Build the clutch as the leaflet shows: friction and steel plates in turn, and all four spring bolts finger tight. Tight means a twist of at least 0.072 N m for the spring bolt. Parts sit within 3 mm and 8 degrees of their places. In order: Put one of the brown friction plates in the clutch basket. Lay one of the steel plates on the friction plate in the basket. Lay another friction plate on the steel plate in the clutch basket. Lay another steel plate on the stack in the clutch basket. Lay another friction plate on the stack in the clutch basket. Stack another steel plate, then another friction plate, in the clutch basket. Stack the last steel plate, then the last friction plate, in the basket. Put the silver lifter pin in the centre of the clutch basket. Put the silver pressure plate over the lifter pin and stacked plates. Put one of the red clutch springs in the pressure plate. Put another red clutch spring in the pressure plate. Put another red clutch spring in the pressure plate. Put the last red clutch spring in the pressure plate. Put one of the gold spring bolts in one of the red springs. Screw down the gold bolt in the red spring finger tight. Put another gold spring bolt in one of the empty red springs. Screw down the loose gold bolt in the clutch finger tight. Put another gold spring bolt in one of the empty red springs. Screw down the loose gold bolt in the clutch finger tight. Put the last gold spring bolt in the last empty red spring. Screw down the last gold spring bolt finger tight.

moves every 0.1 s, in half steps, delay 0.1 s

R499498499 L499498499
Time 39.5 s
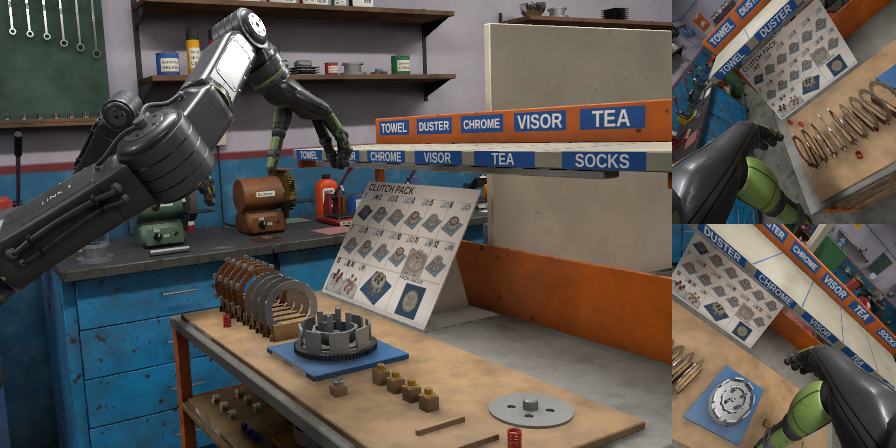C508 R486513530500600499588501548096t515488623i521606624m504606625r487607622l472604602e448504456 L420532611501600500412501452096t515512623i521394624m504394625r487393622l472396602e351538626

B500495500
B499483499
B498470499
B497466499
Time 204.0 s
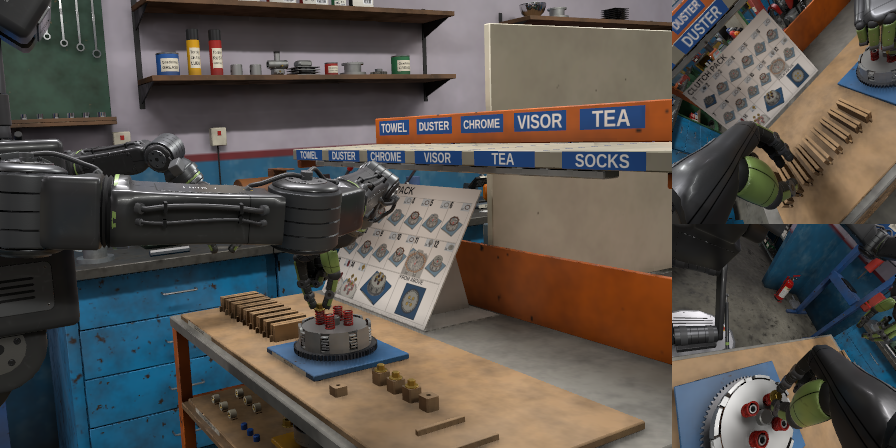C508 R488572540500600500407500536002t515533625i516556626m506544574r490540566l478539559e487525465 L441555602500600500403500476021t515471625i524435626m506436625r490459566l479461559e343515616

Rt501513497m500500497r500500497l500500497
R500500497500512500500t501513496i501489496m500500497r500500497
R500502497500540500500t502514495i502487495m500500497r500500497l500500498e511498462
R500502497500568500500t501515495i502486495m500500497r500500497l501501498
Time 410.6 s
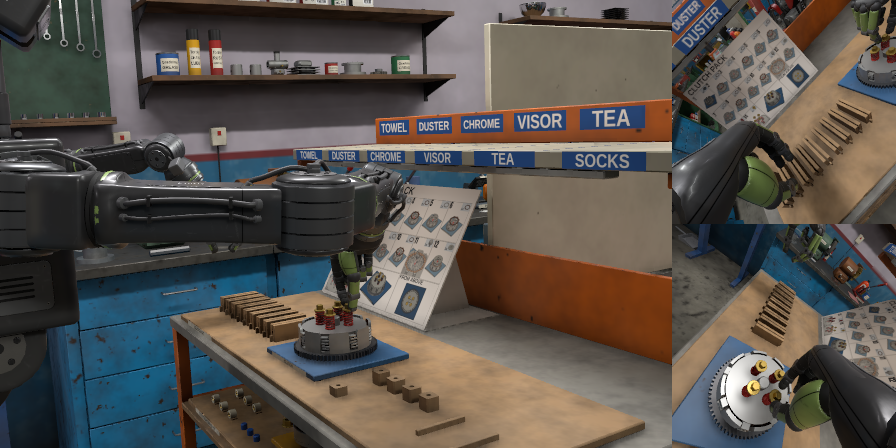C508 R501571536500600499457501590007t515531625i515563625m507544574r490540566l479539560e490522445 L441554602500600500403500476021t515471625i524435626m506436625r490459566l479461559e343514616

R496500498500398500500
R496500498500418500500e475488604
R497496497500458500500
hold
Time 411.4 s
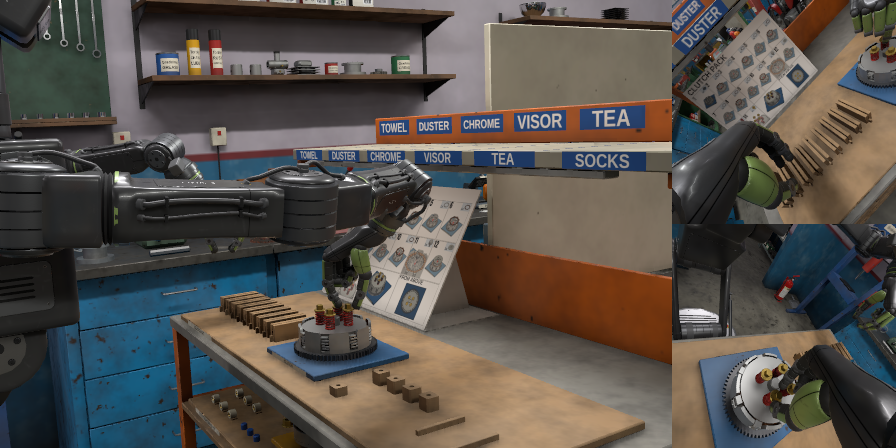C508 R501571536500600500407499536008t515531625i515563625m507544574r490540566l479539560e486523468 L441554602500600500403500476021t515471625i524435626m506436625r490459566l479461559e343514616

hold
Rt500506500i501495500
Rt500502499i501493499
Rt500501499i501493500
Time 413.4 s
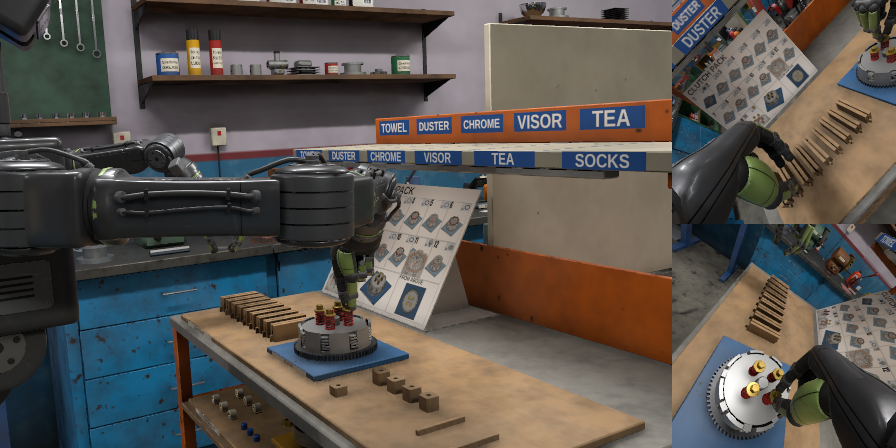C508 R501571536501600500481501598000t514537625i518556625m507544563r490541557l478541551e491518440 L441554602500600500403500476021t515471625i524435626m506436625r490459566l479461559e343514616

R499500499500568500500t506518493r499501499l500501500e497454491
R499500499500568500500
R499500499500570500500
R499500499500572500500e499484528
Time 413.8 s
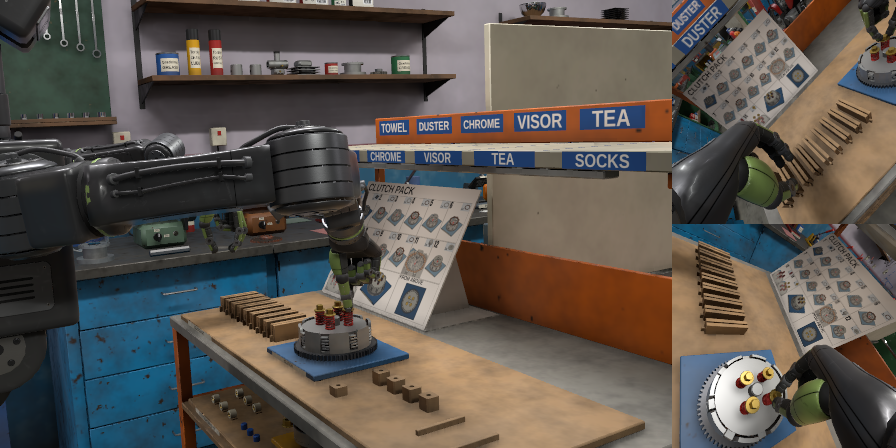C508 R501572536500600500532500595000t514537624i518556625m507545563r490543556l478542551e490509437 L441554602500600500403500476021t515471625i524435626m506436625r490459566l479461559e343514616

R499500499500582500500
R499500499500594500500e499492559
R499500499500600500500 Le504508502
R499500499499604499500
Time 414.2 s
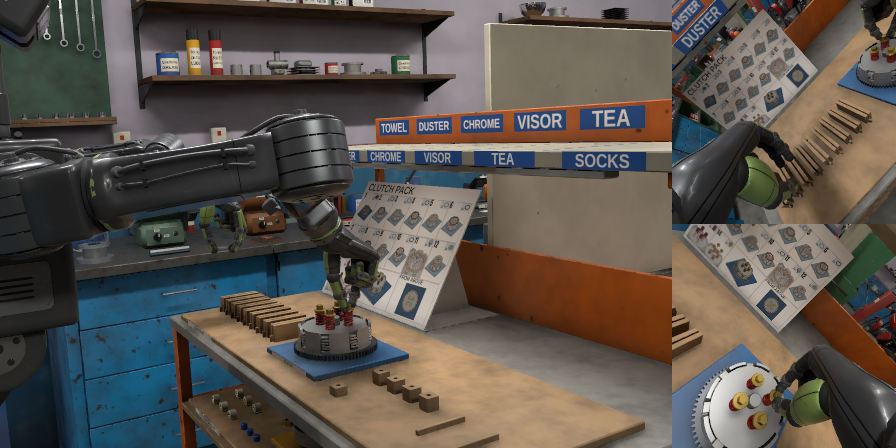C508 R501572535500600501581500558000t514537624i518556625m507545563r490543556l478542551e490506445 L441555602500600500403500476021t515471625i524435626m506436625r490459566l479461559e343513616

R499500499499606501500e484506599
R500500500499606501500t507519493i501486494
R499500499497606500500
R499500499499608501500e470522587
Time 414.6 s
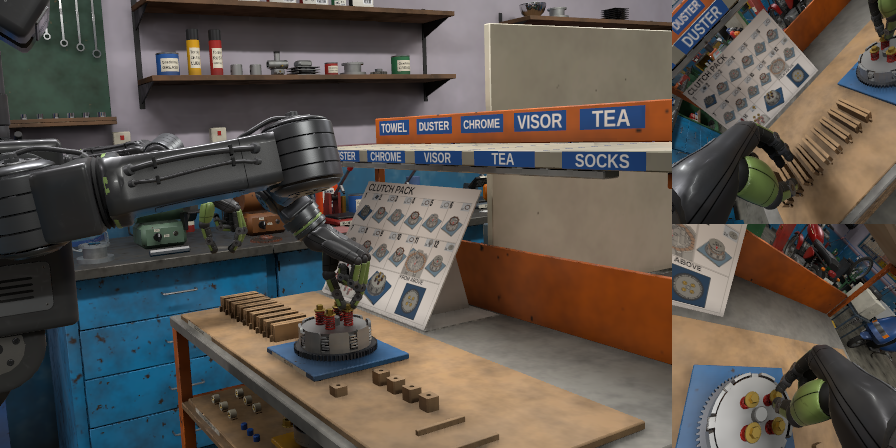C508 R501572535500600501599500484000t514536624i517555625m507545563r490543556l478542551e487507464 L441555602500600500403500476021t515471625i524435626m506436625r490459566l479461559e343515616

R500502497499606501500e463502585
R499502496499606501500e457490582
R499500499500606500500
R499500499499604501500e457530568
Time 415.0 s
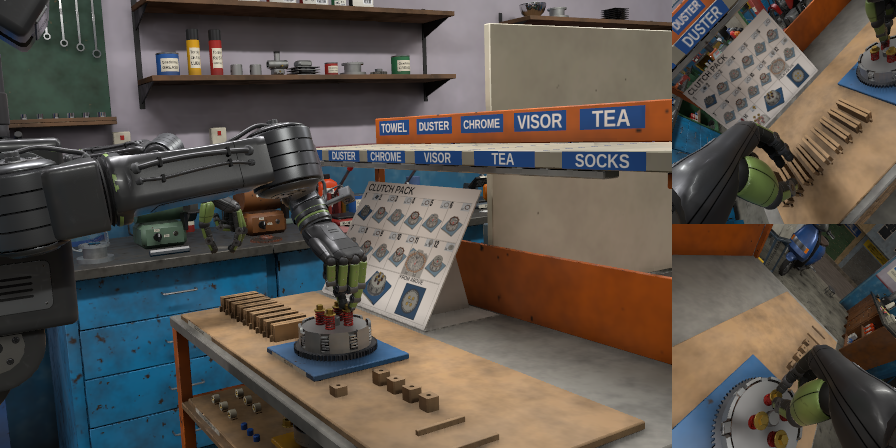C508 R501572535501600500549500413000t515536624i516556625m507545563r490543556l478542551e478510485 L441555602500600500403500476021t515471625i524435626m506436625r490459566l479461559e343515616

R500500497500574503500
R500500497501532501500
hold
hold
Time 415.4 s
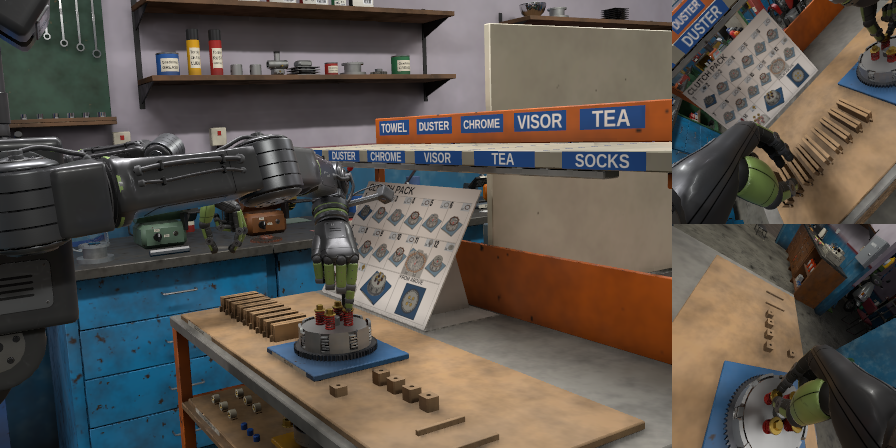C508 R501572535501600500507500400000t515537624i516556625m507545563r490543556l478542551e474512491 L441555602500600500403500476021t515471625i524435626m506436625r490459566l479461559e343514616

R499498496499494501500t506516494i502487495
R500498494499484501500t503507498i501494498
R502498496500450503500t499500500i500501500
R502496496501416501500t500498500i500503500e526464458
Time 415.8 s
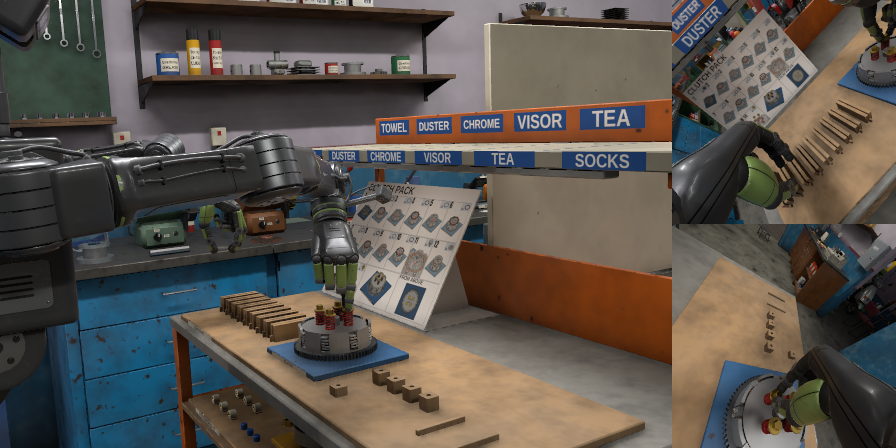C508 R501572535501600500513500401000t515537624i516556625m507545563r490543556l478542551e474512490 L441555602500600500403500476021t515471625i524435626m506436625r490459566l479461559e343514616

R502496496501402501500t500496500i500504500
R499498496499400501500t500496500e524456444
R497498497499400501500
R497496497500402500500
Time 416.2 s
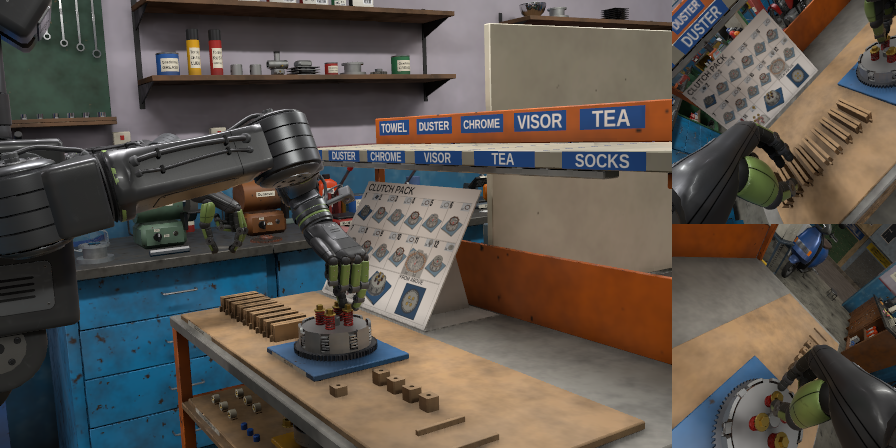C508 R502572535500600500580500440007t515531625i516561625m507545563r490543556l478542551e482501475 L441555602500600500403500476021t515471625i524435626m506436625r490459566l479461559e343514616

R499496499500402500500m500500502r500499502l500499501
R499498499500402500500t500499500i499501500m500497504r500499504l501498505
R500498497501400501500m500499507l500499503
R500498497501400501500m500500504r500499506l501499505e518502411
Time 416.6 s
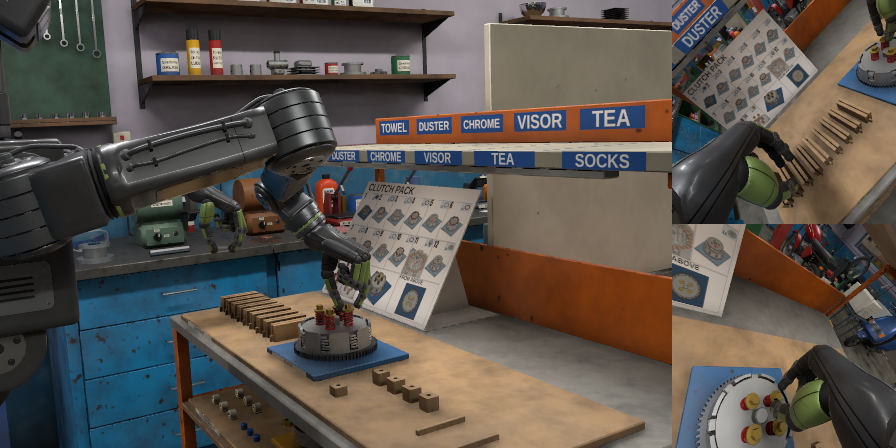C508 R501572535500600499599500512007t514531625i515562625m507543566r490542559l478540554e487499457 L441555602500600500403500476021t515471625i524435626m506436625r490459566l479461559e343514616

R499496499500400500500t501500500i500501500m500500503l501499504
R497496500500402500500m499500502r500499505e507508429
R500498500501416501500r500500502l500500502
R501498499501428501500m500500502r500500501l500500501
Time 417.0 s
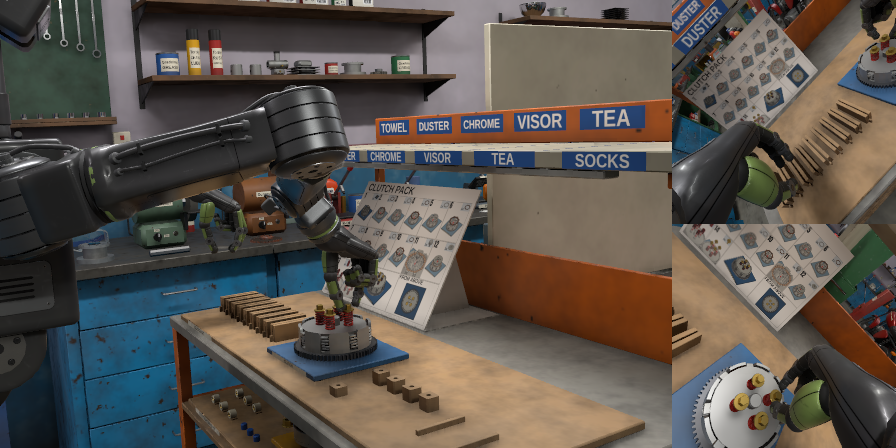C508 R501571536500600499565501576008t515530625i515563625m506543570r490540565l479539558e489500442 L441555602500600500403500476021t515471625i524435626m506436625r490459566l479461559e343514616

R501500499501434501500m500500502r500500501e502512479
R501498499501436501500m500500502
R500498497501438501500m500500502
R499498499501436501500e509570497
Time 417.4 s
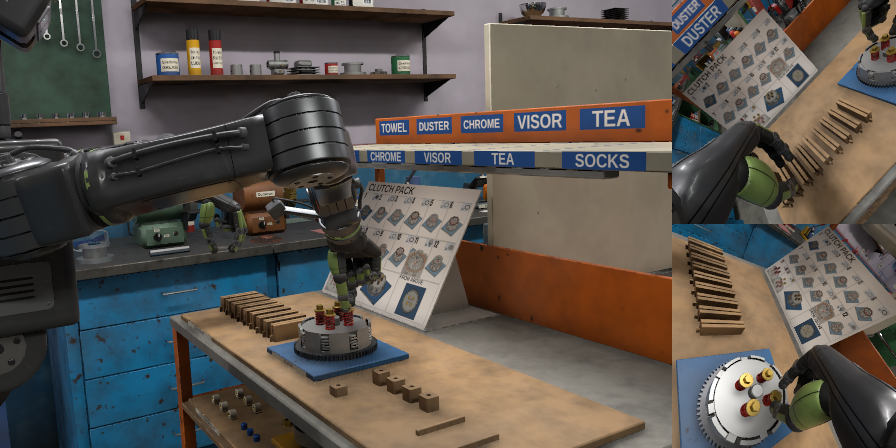C508 R501571536500600499525501597008t515530625i515564625m506543572r490540566l478539559e489503439 L441555602500600500403500476021t515471625i524435626m506436625r490459566l479461559e343515616

R499498499500428500500m500501502e508596509
R500500497500420500500e501598530
R499500496500412500500
R499498496501406499500
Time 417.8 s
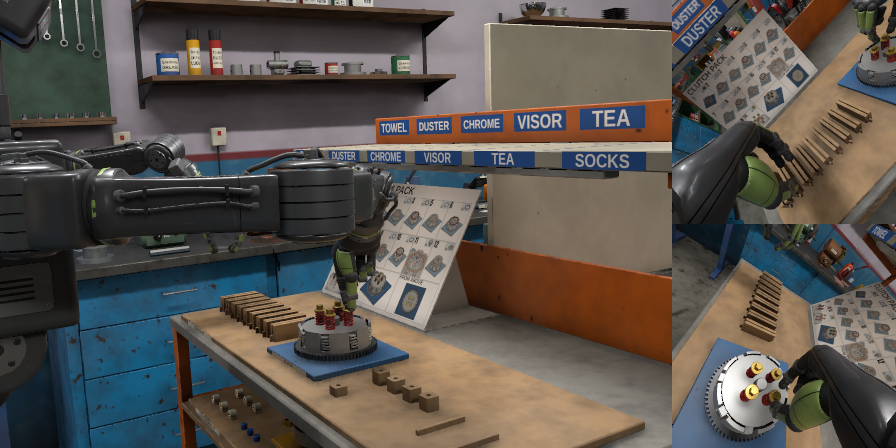C508 R501571536500600500472500596008t515530625i515564625m506543574r490540566l478539559e491520442 L441555602500600500403500476021t515471625i524435626m506436625r490459566l479461559e343515616

R496498498501400499500
R496500498500400500500
R496500498500418500500e476482606
R499496499499458499500
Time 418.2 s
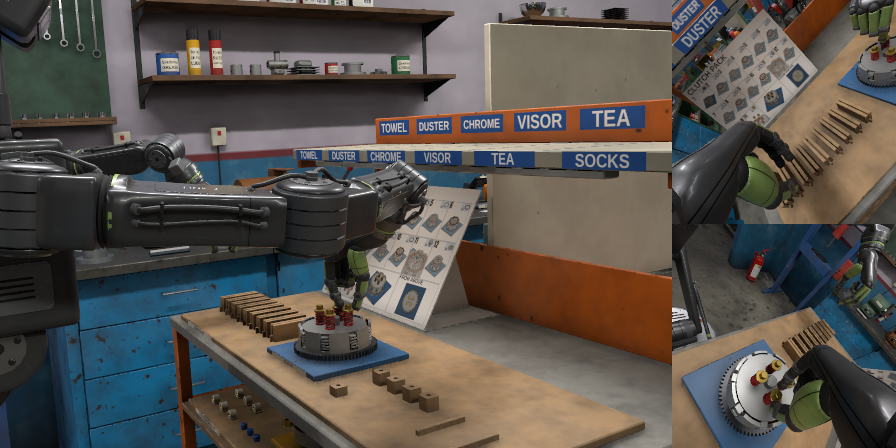C508 R501572536499600500415499553008t515530625i515564625m506544574r490540566l478539559e488525461 L441555602500600500403500476021t515471625i524435626m506436625r490459566l479461559e343514616

R502494496500488497500
hold
hold
hold
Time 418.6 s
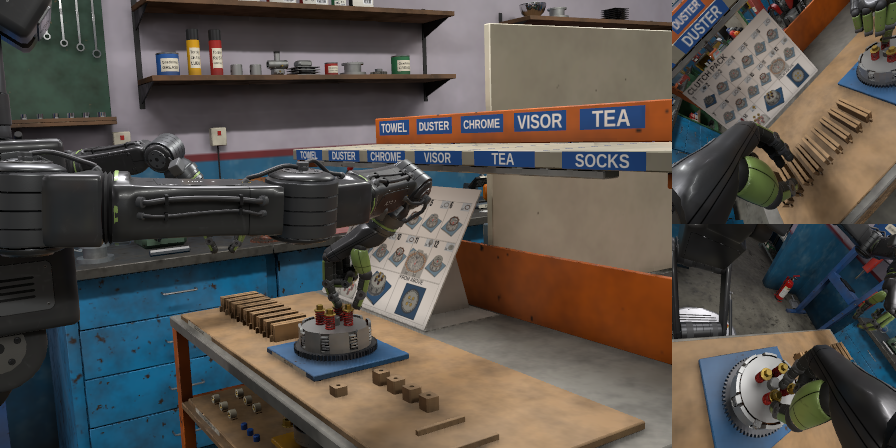C508 R501572536499600501407499536008t515530625i515564625m506544574r490540566l478539559e486522468 L441555602500600500403500476021t515471625i524435626m506436625r490459566l479461559e343514616

R497498500t500505500i500496500
Rt500506500
Ri501495500
Rt500501500i501495500
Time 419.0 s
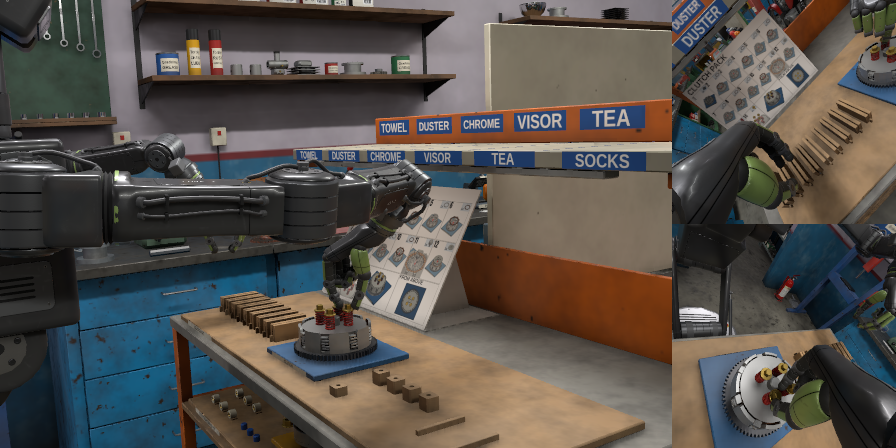C508 R501572536500600500407500536003t515534625i516560625m506544575r490540566l478539559e486522468 L441555602500600500403500476021t515471625i524435626m506436625r490459566l479461559e343515616

Ri501495500
Ri500495500
Rt500506499i500496499
Rt501513496i501491496m500500497r500500498l501500499
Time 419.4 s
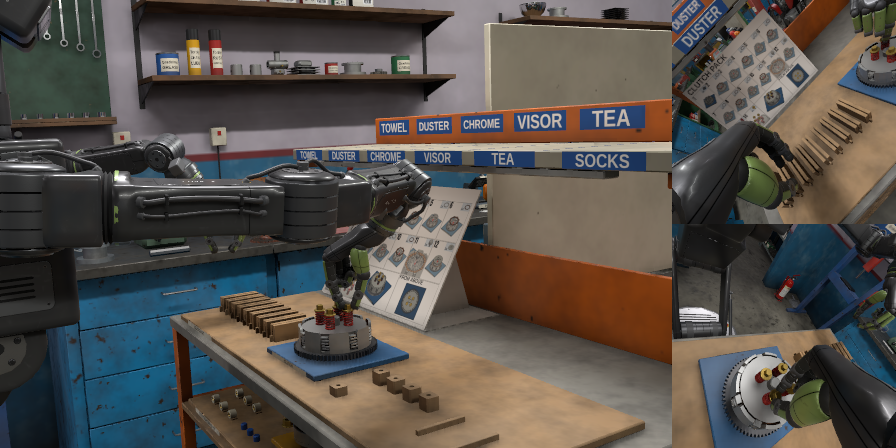C508 R501571536500600500407500536001t515534625i516556626m506544575r490540566l478539559e486522468 L441555602500600500403500476021t515471625i524435626m506436625r490459566l479461559e343515616

Rt502519493i503486493r500500497l501500497
Rt502519493i503484493m500500497r500500497
Rm500500497r500500497l501500497
Rm500500497r500500497
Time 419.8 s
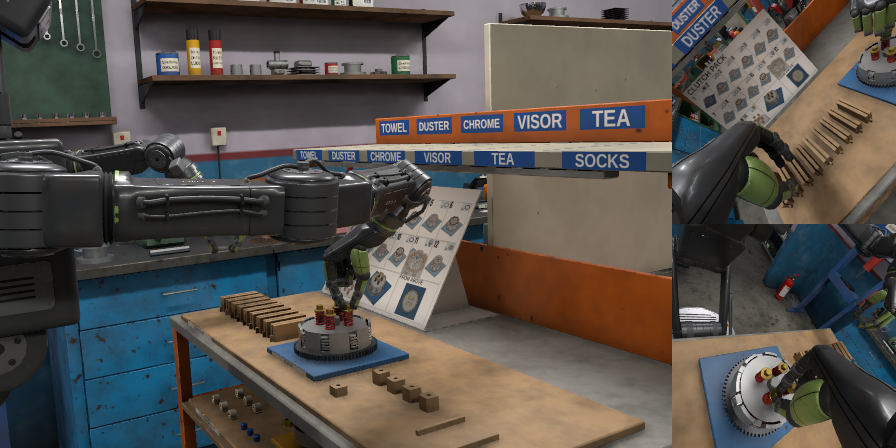C508 R501572536500600500407500536000t515537624i516556625m506544571r490540563l479539556e486522468 L441555602500600500403500476021t515471625i524435626m506436625r490459566l479461559e343515616

R499498496500504500500m500500497r500500497l500500498
R499500496500528500500m500500497r500500497l500500498
R500500497499558499500
R500500497499582499500m500500497r500501497l500501498
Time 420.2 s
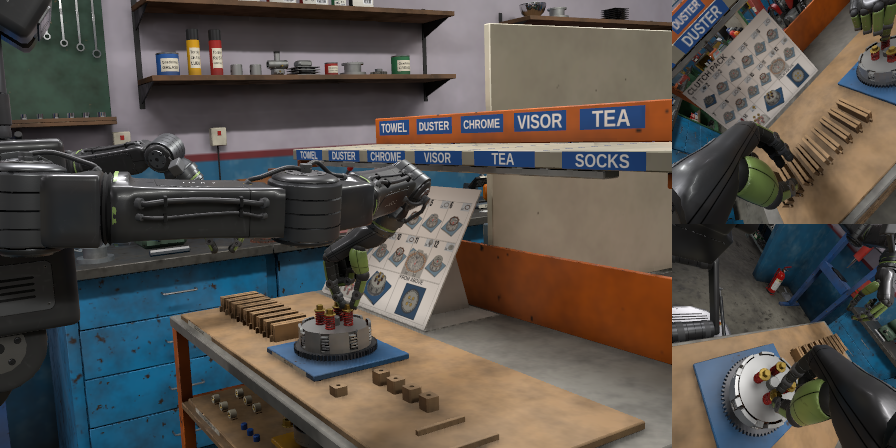C508 R501572536500600500413500550000t515536624i516556625m507544567r490540560l479539554e487523464 L441555602500600500403500476021t515471625i524435626m506436625r490459566l479461559e343515616

R500500497500596500500e515496403
R500500497503596500500m500500497
R500500497501590499500r500501499l500501499e504470432
R500500497500582500500e502458453
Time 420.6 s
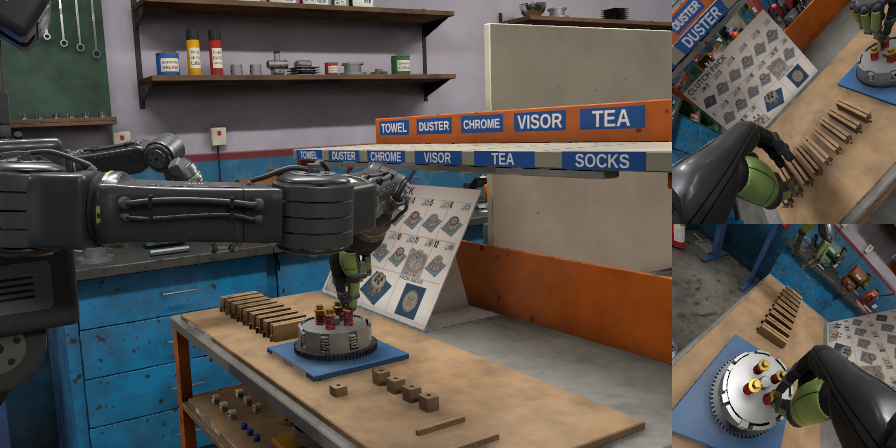C508 R501572536500600500466500594000t514536624i516556625m507544564r490541557l479541552e490522445 L441555602500600500403500476021t515471625i524435626m506436625r490459566l479461559e343514616

R500500497501574501500
R500500497503568500500m500501499r500501499e499462487
R500500497500568500500e497450500
R500500497500570500500
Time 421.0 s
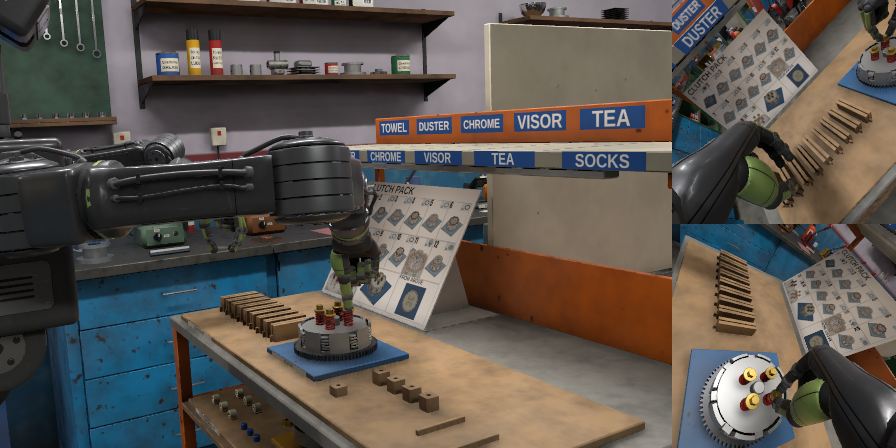C508 R501572536500600500526500597000t514536624i516556625m507545563r490542556l478541551e490510437 L441555602500600500403500476021t515471625i524435626m506436625r490459566l479461559e343514616

R499500499500570500500
R500500497500576500500
R500500497500588500500t505518494r499501499
R500500497500598500500e497496569
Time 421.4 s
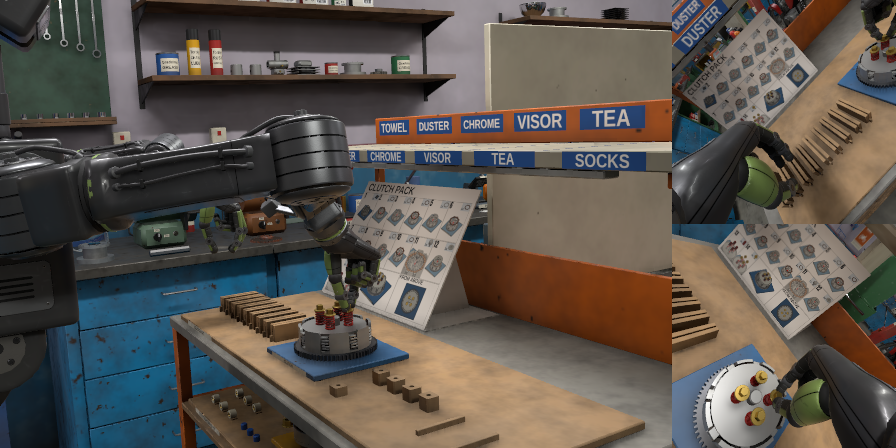C508 R501572535500600500575500566000t514536624i516556625m507545563r490543556l478541551e490507443 L441555602500600500403500476021t515471625i524435626m506436625r490459566l479461559e343514616

R500500497500604500500
R500500497499606501500e487498593
R500500497499606501500
R500500497497606500500
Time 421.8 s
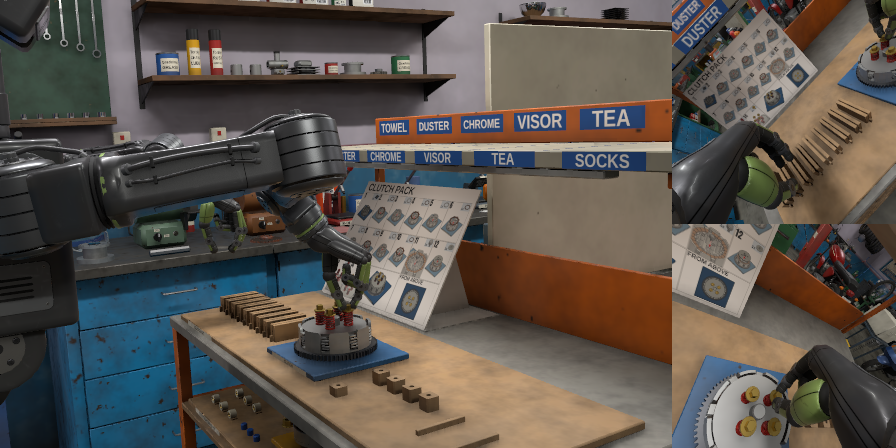C508 R501572535500600501600500503000t514536625i516555625m507545563r490543556l478541551e489506457 L441555602500600500403500476021t515471625i524435626m506436625r490459566l479461559e343514616

R497500497499606501500e472524590
R497502497499606501500e467516584
R497502497499606501500e460498583
R497500497499606501500t506519493i502486494e456496578
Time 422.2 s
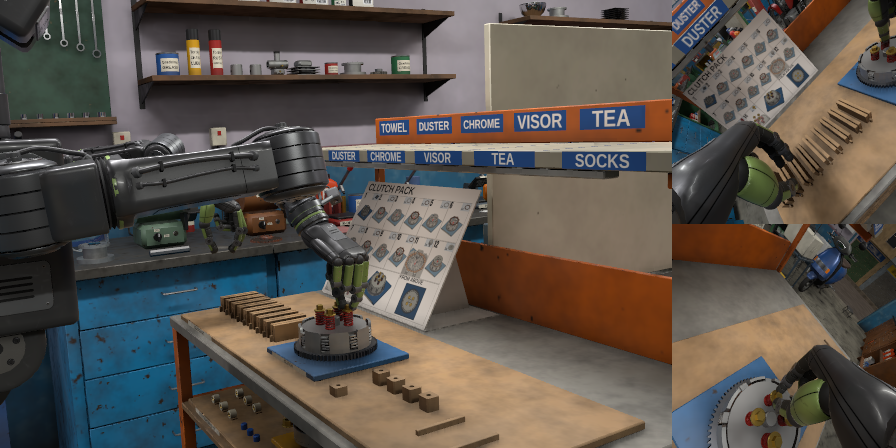C508 R501572535500600500572500431000t513536625i516555625m507545563r490543556l478541551e483510475 L441555602500600500403500476021t515471625i524435626m506436625r490459566l479461559e343514616

R497500497499606501500
R497500497500594503500e462526561
R497500497500554503500
hold
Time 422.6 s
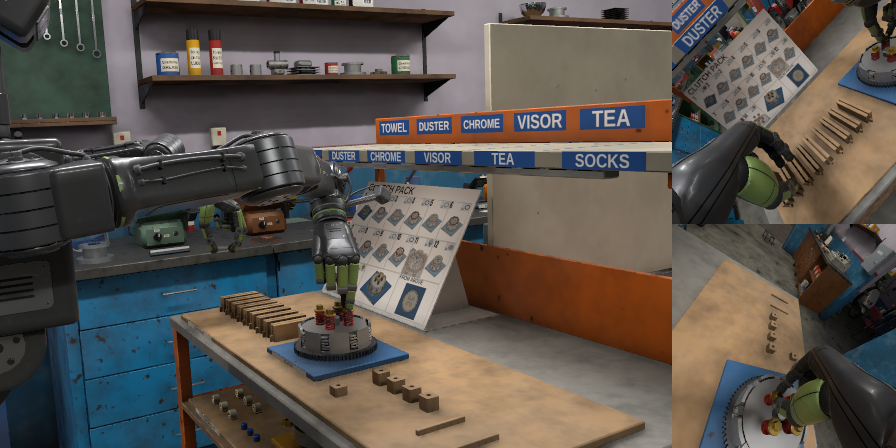C508 R501572535500600500510500400000t513537624i516556625m507545563r490543556l478541551e475512490 L441555602500600500403500476021t515471625i524435626m506436625r490459566l479461559e343514616

R499500496501502501500t507518493
hold
hold
R499498496501496501500t504512496i501490496
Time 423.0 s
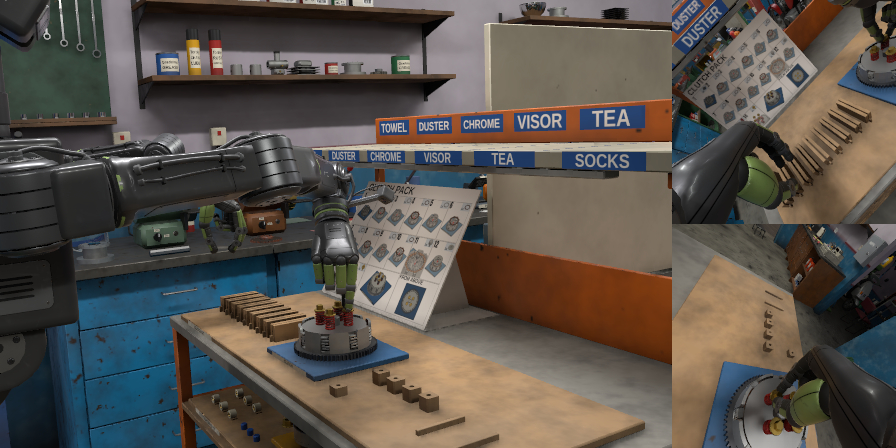C508 R501572535501600500507500400000t514537624i516556625m507545563r490543556l478541551e474512491 L441555602500600500403500476021t515471625i524435626m506436625r490459566l479461559e343514616

R499498496500484503500t501503499i501498499
R500498497500450503500t500499500i500501500
R500496497501416501500t500497500i500503500
R499496496501402501500t500495500i499504500e528458451
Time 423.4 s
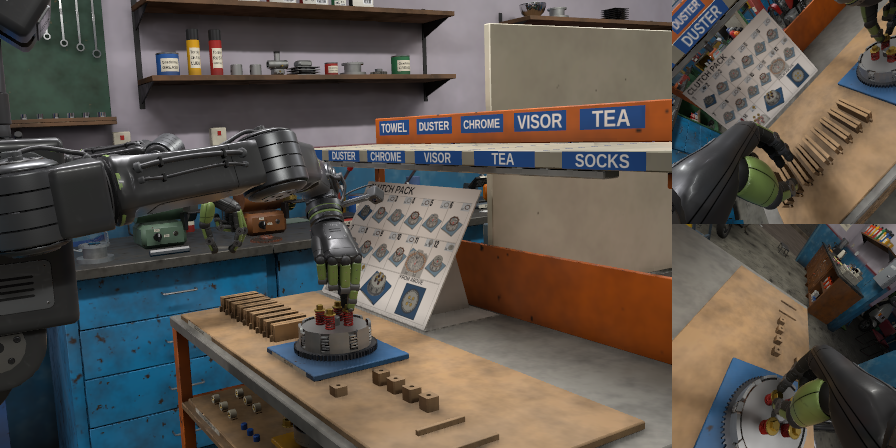C508 R501572535501600500534500406002t514535624i516558625m507545563r490543556l478541551e476510488 L441555602500600500403500476021t515471625i524435626m506436625r490459566l479461559e343514616

R499498496500400500500
R497498497500400500500
R497496497500402500500
R500496497500402500500i500501500m500499505r500498504l500499502
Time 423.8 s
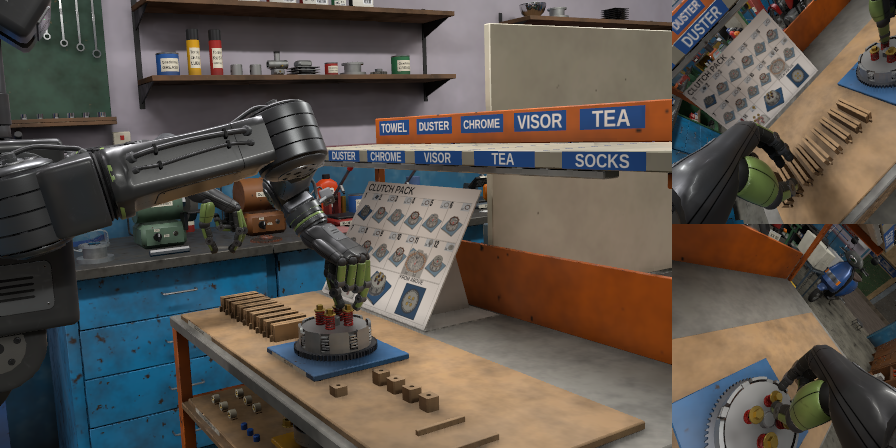C508 R501572535501600500594500465008t514531624i515561625m507545563r490543556l478541551e484501471 L441555602500600500403500476021t515471625i524435626m506436625r490459566l479461559e343514616

R499498499499402501500t501500500m500499504r500499504l501498505
R499498499500400500500i500501500m500499507r500498507l500499504e519494418
R499498499501400501500
R499498499501400501500m499501504r500501503l500500502e512504420
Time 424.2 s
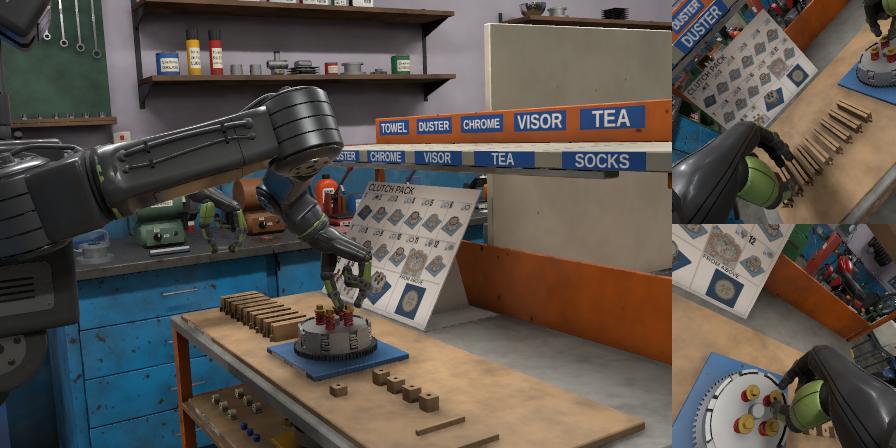C508 R501572535500600499595500531007t515531624i515563625m507544569r490541562l478540555e487499457 L441555602500600500403500476021t515471625i524435626m506436625r490459566l479461559e343515616

R499498499501402501500m499500502r500500502
R501498499501416501500m500500502r500500502l501500502
R501500499501428501500m500500502
R501498499501434501500m500500502r500500502l501500502
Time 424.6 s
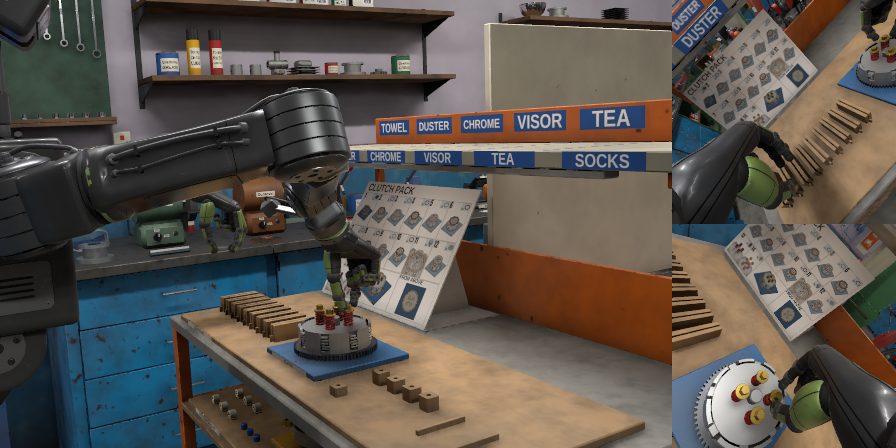C508 R501572536500600499554501584008t515531624i516563625m506544572r490541565l478540558e489500442 L441555602500600500403500476021t515471625i524435626m506436625r490459566l479461559e343514616

R500498497501436501500m500500502
R499498499500436500500
R499498499501436499500l500499501e507564499
R499498499501430499500e507590510 Le501502501
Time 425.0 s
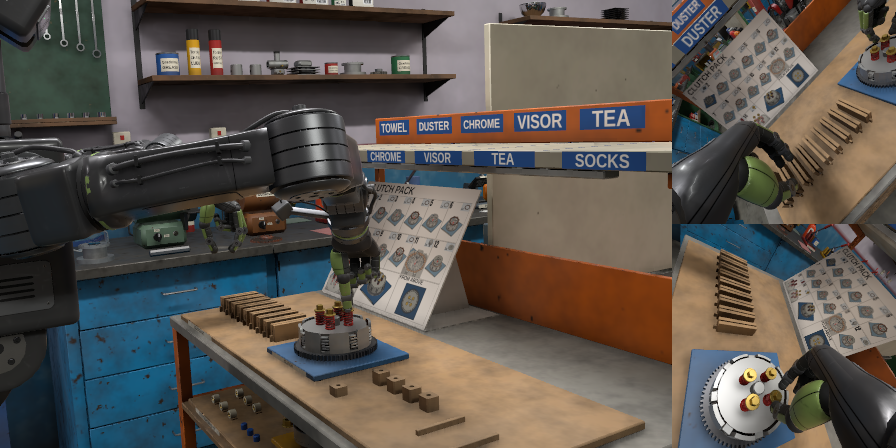C508 R501571536500600499508501600008t515531624i516563625m506544574r490541566l479540559e490506439 L441555602500600500403500476021t515471625i524435626m506436625r490459566l479461559e343514616

R502500496500420500500e502596534
R500500497500412500500
R497500497500406500500
R496498498500402500500
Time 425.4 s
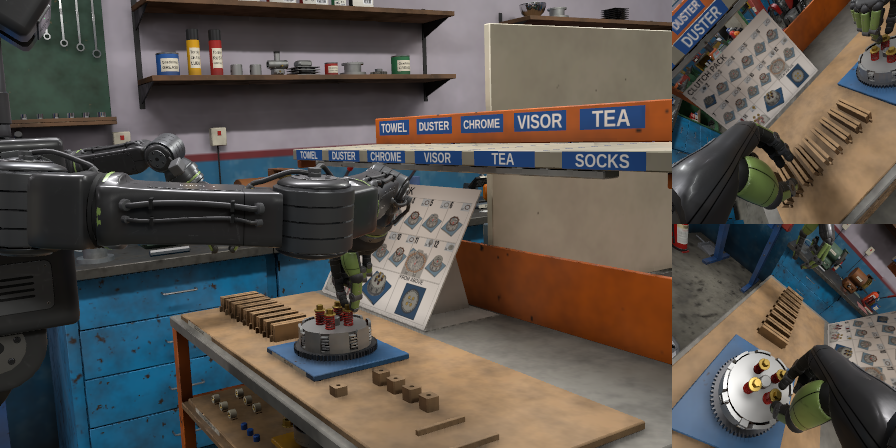C508 R501572536500600500449500586008t515531624i516563625m506544574r490541567l478539560e490523445 L441555602500600500403500476021t515471625i524435626m506436625r490459566l479461559e343514616

R496500498500398500500
R496500498500418500500e475486604
R497496497500458497500
hold
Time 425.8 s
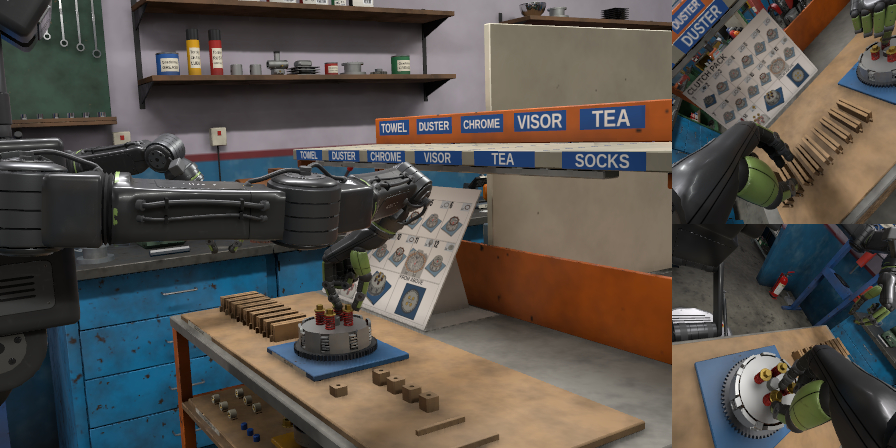C508 R501572536499600500407499538008t515530624i516563625m506544574r490541567l478539560e487523466 L441555602500600500403500476021t515471625i524435626m506436625r490459566l479461559e343515616

R500498494499498499500
hold
hold
Rt500505500i500496500
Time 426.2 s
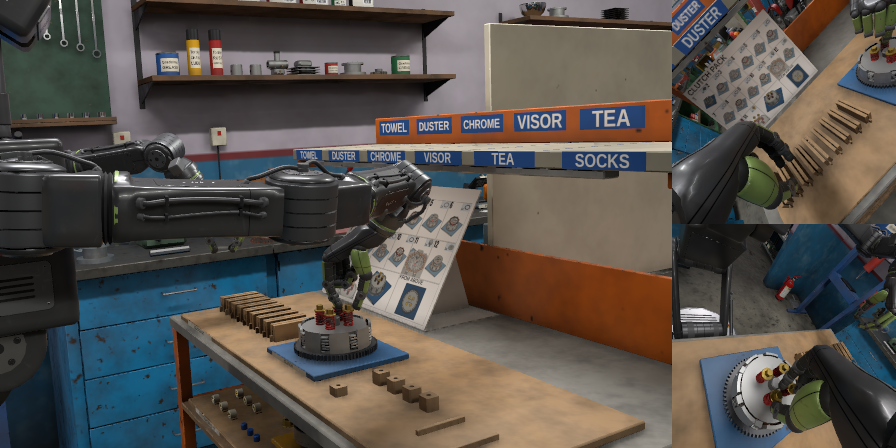C508 R501572536500600500407500536008t515530624i516563625m506544574r490541567l478539560e486523468 L441554602500600500403500476021t515471625i524435626m506436625r490459566l479461559e343515616

hold
R499498496t500505500i500496500
Rt501500500i500496500
Rt500499500i500496500
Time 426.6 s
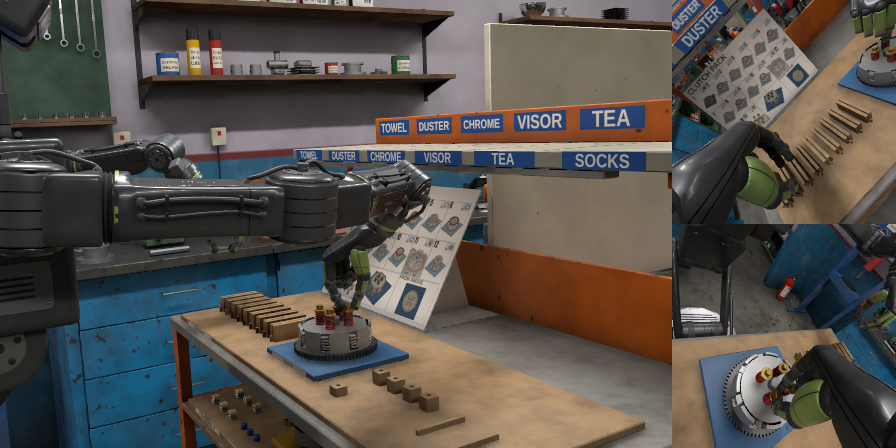C508 R501572536500600500407500536002t515534625i516559625m506544574r490541567l478539560e486522468 L441555602500600500403500476021t515471625i524435626m506436625r490459566l479461559e343515616

Ri501495500
Rt500504499i500497499
Rt501511497i501491496m500500498r500500498l501501498
R502500496500514500500t502516495i503486494m500500497r500500497
R500500497500544500500t502517494i503484493m500500497r500500497l501500497
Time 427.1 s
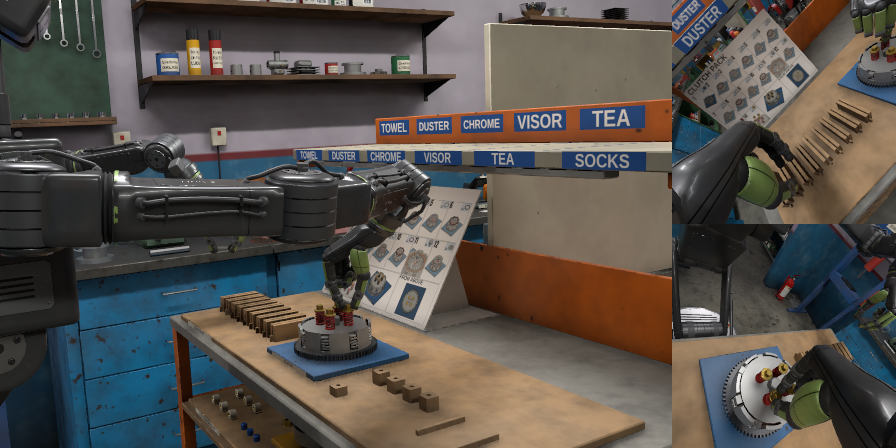C508 R501572536500600500407500537000t515535624i516556625m506544573r490541565l479539559e486523467 L441555602500600500403500476021t515471625i524435626m506436625r490459566l479461559e343515616

R502500496500572500500m500500497r500500497l501500497e520502414
R502500496500592500500i502485494m500500497r500500497
R502500496500598500500m500500497r500500497l500500498
R500500497501592499500m500500497r500500497l500500498e506478422
